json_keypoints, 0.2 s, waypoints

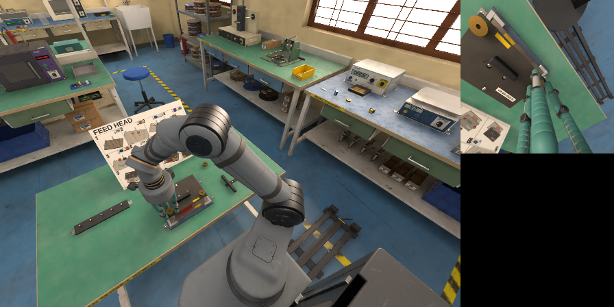R 418 115 82, 0 0 -100, -100 -3 0, 35. Base. Camera 5 122 761, 56 -40 -72, -58 -81 0
{"arm": {"points": [418.1, 114.6, 202.4, 445.6, 115.5, 82.4, 390.5, 113.8, 82.5]}, "base": [0.0, 0.0, 0.000]}

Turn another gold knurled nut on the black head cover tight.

{"arm": {"points": [418.0, 114.5, 202.2, 441.4, 129.0, 82.1, 394.5, 99.9, 82.2]}, "base": [0.0, -0.1, 0.000]}
